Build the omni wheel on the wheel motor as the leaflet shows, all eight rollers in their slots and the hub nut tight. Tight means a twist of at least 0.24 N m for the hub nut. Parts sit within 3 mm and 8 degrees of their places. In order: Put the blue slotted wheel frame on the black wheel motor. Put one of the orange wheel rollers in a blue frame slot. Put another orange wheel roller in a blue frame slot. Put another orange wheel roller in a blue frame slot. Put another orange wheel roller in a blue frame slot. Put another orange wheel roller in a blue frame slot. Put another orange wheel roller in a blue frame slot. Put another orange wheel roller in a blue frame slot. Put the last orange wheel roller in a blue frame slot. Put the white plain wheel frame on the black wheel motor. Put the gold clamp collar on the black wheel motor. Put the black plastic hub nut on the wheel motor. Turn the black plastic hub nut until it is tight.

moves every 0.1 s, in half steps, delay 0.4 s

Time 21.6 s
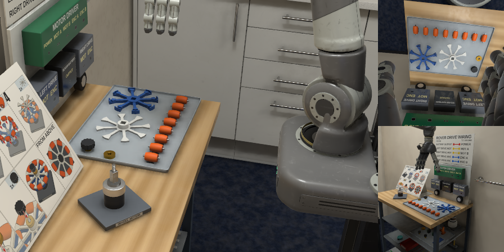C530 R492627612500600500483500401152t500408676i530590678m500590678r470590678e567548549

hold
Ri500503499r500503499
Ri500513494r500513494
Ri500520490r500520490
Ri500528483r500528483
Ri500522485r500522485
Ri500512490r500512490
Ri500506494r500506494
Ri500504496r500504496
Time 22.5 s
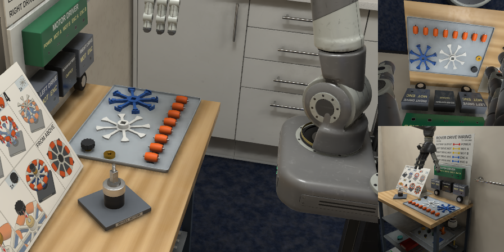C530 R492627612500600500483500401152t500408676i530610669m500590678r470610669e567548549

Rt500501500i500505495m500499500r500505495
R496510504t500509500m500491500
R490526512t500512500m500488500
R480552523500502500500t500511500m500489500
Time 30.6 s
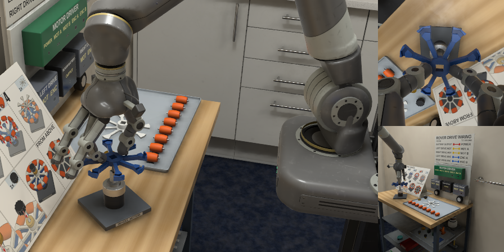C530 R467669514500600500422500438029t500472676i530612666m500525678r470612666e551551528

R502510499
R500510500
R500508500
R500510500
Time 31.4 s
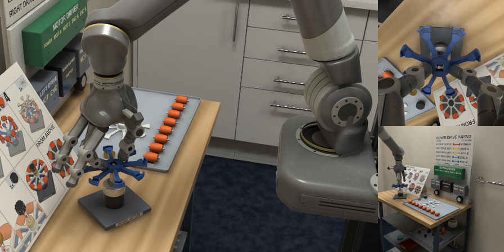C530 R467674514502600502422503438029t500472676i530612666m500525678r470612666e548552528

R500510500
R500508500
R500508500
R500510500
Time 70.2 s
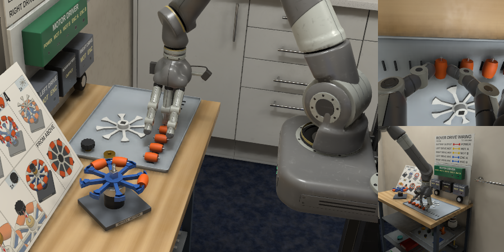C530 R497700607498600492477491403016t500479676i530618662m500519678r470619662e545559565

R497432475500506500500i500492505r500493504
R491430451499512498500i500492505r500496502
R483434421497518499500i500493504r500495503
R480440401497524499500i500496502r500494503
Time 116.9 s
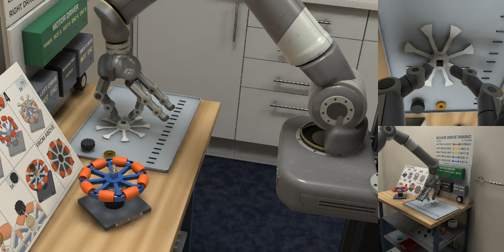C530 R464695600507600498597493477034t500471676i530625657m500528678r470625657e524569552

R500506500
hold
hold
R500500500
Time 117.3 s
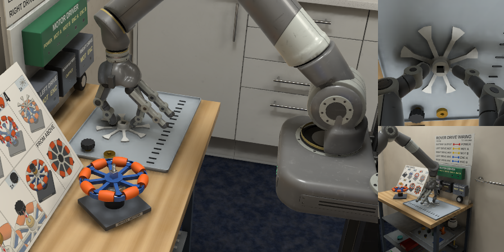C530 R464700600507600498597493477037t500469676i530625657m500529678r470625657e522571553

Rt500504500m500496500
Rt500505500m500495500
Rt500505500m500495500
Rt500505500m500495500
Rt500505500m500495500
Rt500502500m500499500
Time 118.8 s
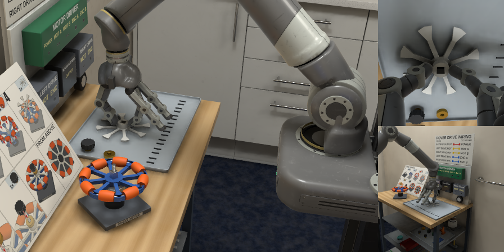C530 R464699600507600498597493477026t500474676i530617664m500523678r470615665e522571552

R502434423500478500500t500509497i500494504m500488496r500496502
R504440400499470498500t500510497i500494503m500487496r500494504
R505442388501466497500t500511496i500495503m500485495r500493504
R504446386501466497500t500512496m500483494
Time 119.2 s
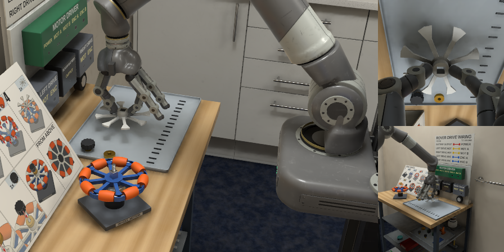C530 R464685595506600499598494483026t500474676i530607670m500523678r470606671e529564548

R504456382499466498500i500497502r500498501
R503468380499464498500i500498501r500498500
R502480378499464498500m500484495
R503492376499464498500
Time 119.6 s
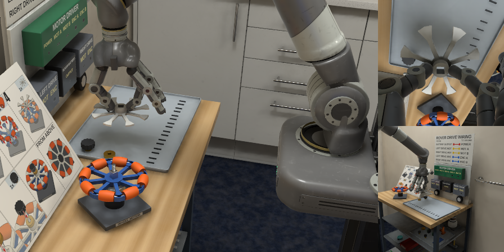C530 R465673574506600501600494504026t500474676i530601674m500523678r470601674e538557540

R504498373497462499500i500499500r500497501
R506500377498462501500
R505502388500466500500
R502506405499472498500i500498501
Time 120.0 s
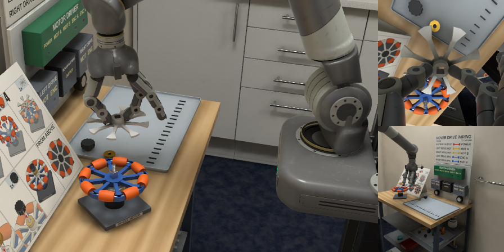C530 R466667544507600503594493535025t500474676i530599675m500522677r470598675e549552531

R500510437497482499500
R502508468498490501500
R502504490
hold
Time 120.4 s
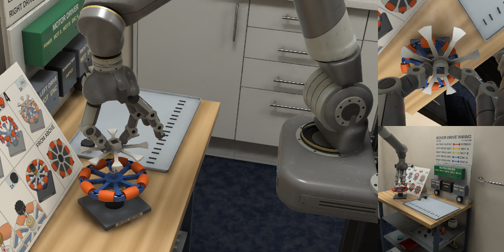C530 R467668519506600505581492558025t500474676i530598675m500522677r470595676e550552525

R500500500
hold
hold
hold
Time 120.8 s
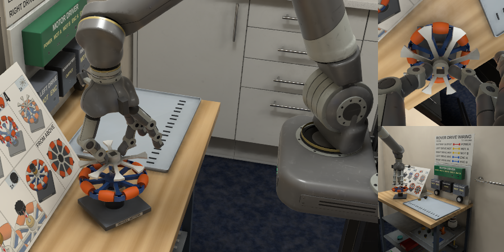C530 R468669514505600505578493562025t500474676i530596676m500522677r470595676e549552524

hold
R501502502
R501506502496500502500
R501508502
R501508502496500502500
R500510500
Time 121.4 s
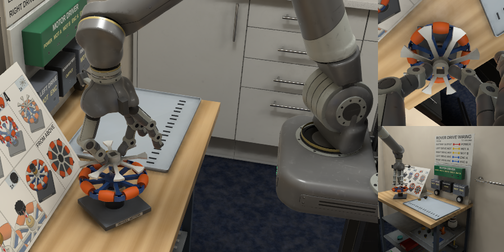C530 R468669514505600504578493562025t500474676i530596676m500522677r470595676e549552524

R500510500
R500510500
R500510500
R500510500
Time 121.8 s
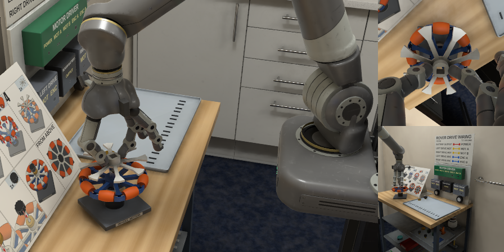C530 R468671515504600502579496562025t500474676i530596676m500522677r470595676e549552525

R501510502e496500506
R503510501e496500506
R501508502e496502502
R499510498
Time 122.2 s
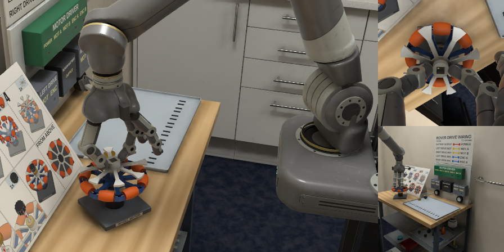C530 R468674515504600502579496562025t500474676i530596676m500522677r470595676e548553524

R500510500
R500510500
R500510500
R500510500501500502500
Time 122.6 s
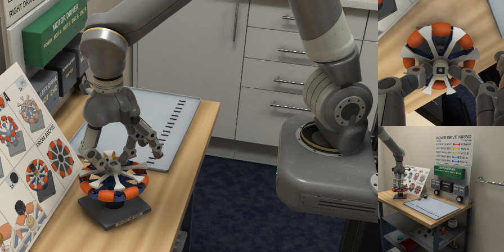C530 R468676515504600502578496562025t500474676i530596676m500522677r470595676e547553525

R500510500
R500506500
R500502500
hold
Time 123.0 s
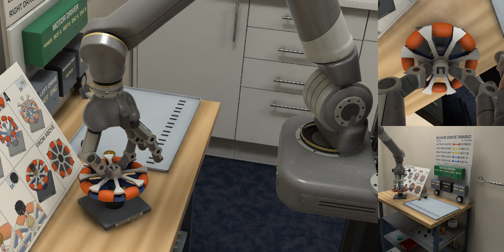C530 R468678515504600502579496562025t500474676i530596676m500522678r470595676e546554525

hold
R500500500t500506498m500492498
Rt500499500m500499500
Rt500498500m500501500
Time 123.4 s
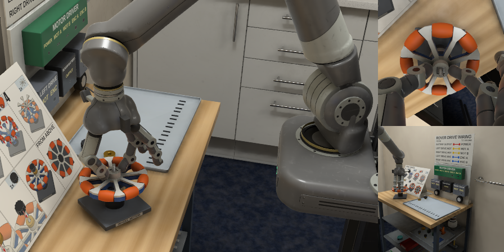C530 R468680515503600502579496562028t500473676i530596676m500524678r470595676e545554524

Rt500497500m500503500
Rt500497500
Rt500498500
Ri500502499m500501500r500502499
Ri500515492m500501500r500514493
Ri500517490m500502500r500520489
Ri500516490r500517490
R500496500i500511492r500516489
R500488500i500512491r500511491
R499474503i500509492r500508493
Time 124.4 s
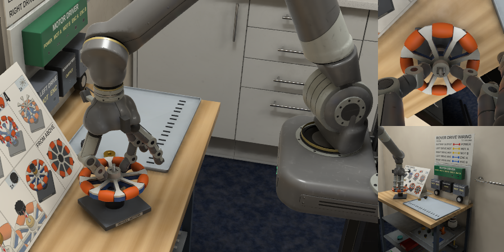C530 R468680515503600502579496562033t500470676i530604672m500526678r470603672e545554524

R498458505500502500500r500503497
R497452521500508500500i500504496r500505496
R493456548500518500500i500505496
R488470580498530501500
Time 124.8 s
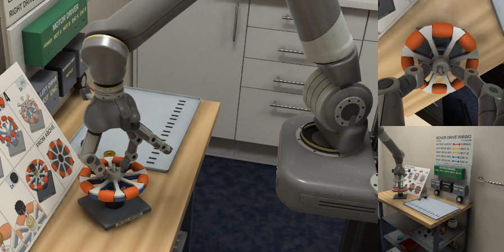C530 R468678515503600502579496562034t500470676i530621661m500528678r470621660e546554525

R483488606498540501500
R482508616498542501500
R480530613499542503500
R483550605502538504500
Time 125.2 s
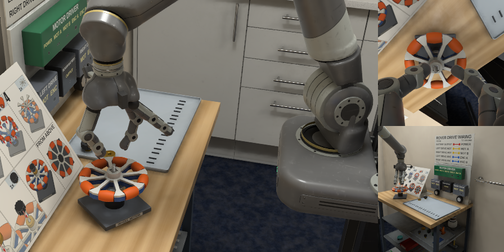C530 R466668522503600502585497553034t500470676i530622659m500528678r470624658e550551527

R484570595501536502500
R486580580501530502500
R491580563502522504500
R494564538502514504500
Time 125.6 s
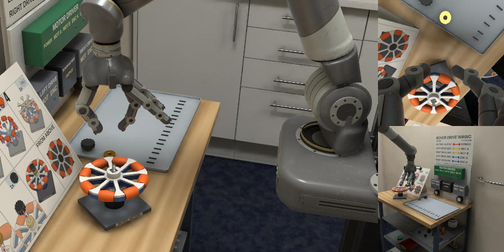C530 R462672547502600500597498524034t500470676i530625657m500528678r470625657e546553532

R499544516501508502500
R499526503
hold
hold
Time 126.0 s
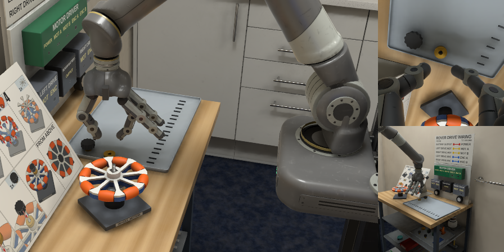C530 R460689564501600500600499503034t500470676i530625657m500528678r470625657e534560536

hold
hold
hold
R501506502t500505500m500495500
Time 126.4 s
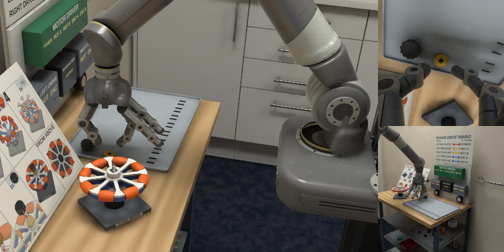C530 R459694565500600500600500501034t500470676i530625657m500528678r470625657e530562537

R501516502
R501524502t500505500
R501526502t500505500m500495500e489508510
R501522502t500505500m500495500
R501516502t500501500m500499500
R501508497t500504499i500498501m500495499r500498501
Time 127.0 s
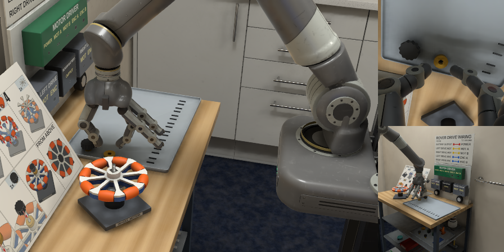C530 R459696565500600500600500501027t500474676i530625657m500524678r470625657e529563537

R499502498t500501500i500499500m500498500r500499500
Rt500504499i500499501m500495499r500499501
Rt500505499i500496503m500493498r500496503
Ri500495504r500495504
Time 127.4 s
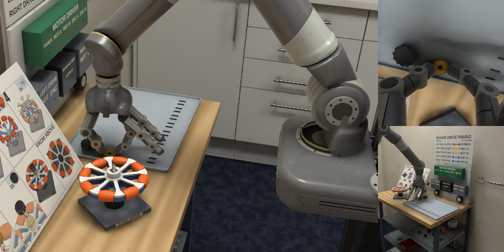C530 R460701565500600500600500501019t500478676i530625657m500520678r470625657e527565539

Ri500492506m500493498r500492506
R500502500t500504499i500495504m500493498r500495504
Rt500505498i500495504m500492497r500495504
Ri500494504m500491497r500494504
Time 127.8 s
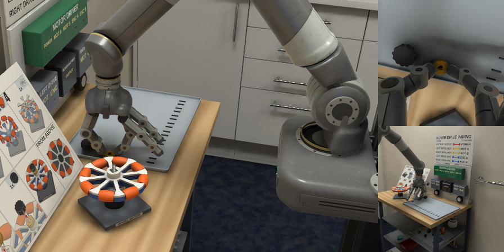C530 R460700565500600500600500501014t500480675i530621659m500518677r470621660e527565539

R498500501t500504498i500493505r500493505
R498498501t500504498i500493505m500490496r500493505
R500496500t500505498i500493504m500489496r500493504
R500492500t500503499i500492505m500495498r500492505
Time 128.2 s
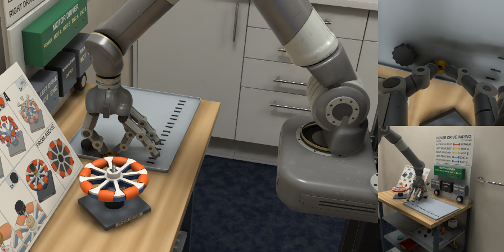C530 R460700565500600500600500501008t500484674i530615665m500515677r470615665e527564539

R500480500t500502500i500492505m500497499r500492505
R500464500500498500500i500493504r500493504
R501440493500494500500
R504420485500488500500
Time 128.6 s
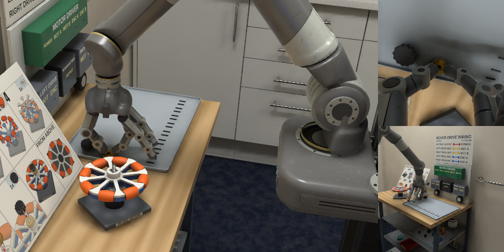C530 R460700565500600500600500501007t500483674i530606670m500514677r470606670e528564538

R506408468500476500500t500502499i500498501m500496498
R507404452500462500500t500503499i500498501m500494498r500498501
R510418435501448497500t500505498i500497501m500492497r500497501
R514440420501438497500t500506497m500491496
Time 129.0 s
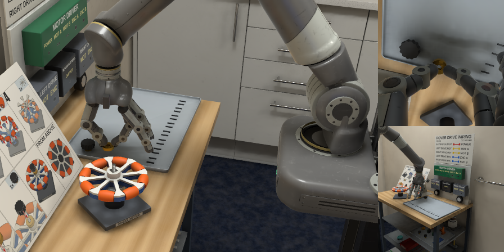C530 R459692565500600500600500503008t500483675i530599674m500514677r470599675e532561538

R515470408499430498500t500507497m500489496
R517490400499424498500t500508497m500487495
R516498396499420498500
R517500400499422498500
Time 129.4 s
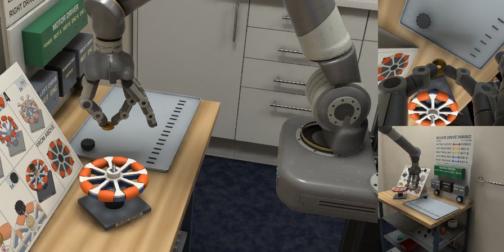C530 R462670552500600500593500537007t500483675i530596676m500514676r470596676e548552534

R516504410500430500500i500499500
R512508425500440500500t500509496r500499500
R508510449499462498500
R505508473497482499500
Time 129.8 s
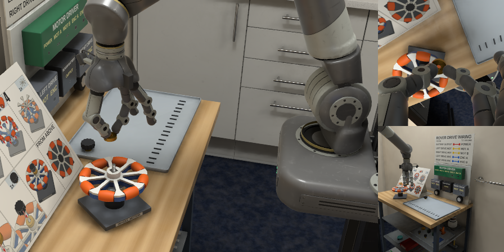C530 R465668530500600500556500583007t500483675i530595676m500513677r470595676e552551530

R502504490
R502502499498498501500t500505498m500493497
Rt500502499m500498499
Ri500502500r500502500
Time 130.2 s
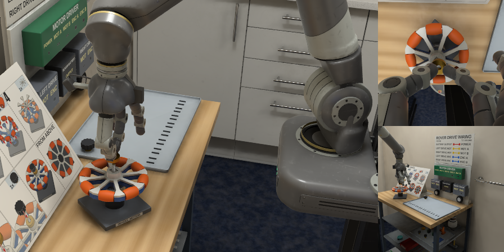C530 R468669516500600501521499598007t500483675i530594676m500513677r470594676e552551528

hold
Ri500502499r500502499
Ri500501499r500501499
hold
